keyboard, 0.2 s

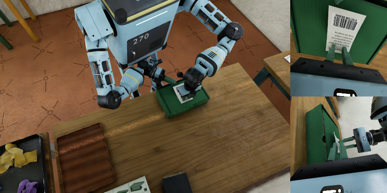R 143 889 578, 89 14 -44, 7 -98 -16, 8. L 209 906 485, 0 100 -1, 93 0 38, 22. Base. Camera 999, -3 88 48, 100 3 0

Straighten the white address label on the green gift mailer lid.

R> a33 r10 s14 L> a2 r15 w6
